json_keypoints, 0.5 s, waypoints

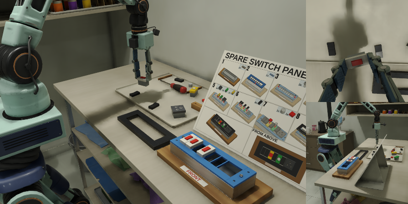R 509 103 128, 1 0 -100, 30 -95 0, 49. Base. Camera -73 -866 545, 49 76 -44, 82 -56 -6
{"arm": {"points": [508.3, 102.4, 248.3, 498.9, 135.4, 128.3, 519.5, 69.9, 128.3]}, "base": [0.0, 0.0, 0.000]}

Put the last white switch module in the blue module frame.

{"arm": {"points": [476.5, -54.9, 272.7, 483.8, -24.8, 152.9, 468.9, -83.7, 152.6]}, "base": [0.0, 0.1, 0.000]}
